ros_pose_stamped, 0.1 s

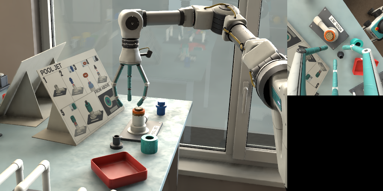R 531 -410 147, 0 1 -100, -18 98 1, 59, tips 0 -36 199, 31 18 199, -31 18 200. Base. Camera 334 989 638, 10 -94 -31, -99 -11 2
pose: {position: {x: 0.5315, y: -0.4100, z: 0.1471}, orientation: {x: -0.089, y: 0.996, z: 0.003, w: 0.000}}
gripper: {position: 0.0593}
thumb: {thumb_x: 0.0000, thumb_y: -0.0363, thumb_z: 0.1993}
index: {index_x: 0.0310, index_y: 0.0178, index_z: 0.1992}
middle: {middle_x: -0.0313, middle_y: 0.0179, middle_z: 0.1996}
base: {forward: 0.0000, left: 0.0000, turn_left: 0.000}

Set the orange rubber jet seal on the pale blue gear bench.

pose: {position: {x: 0.5152, y: -0.4446, z: 0.1466}, orientation: {x: -0.089, y: 0.996, z: 0.001, w: -0.001}}
gripper: {position: 0.0598}
thumb: {thumb_x: 0.0000, thumb_y: -0.0357, thumb_z: 0.1992}
index: {index_x: 0.0315, index_y: 0.0177, index_z: 0.1992}
middle: {middle_x: -0.0311, middle_y: 0.0178, middle_z: 0.1996}
base: {forward: 0.0000, left: 0.0001, turn_left: 0.000}
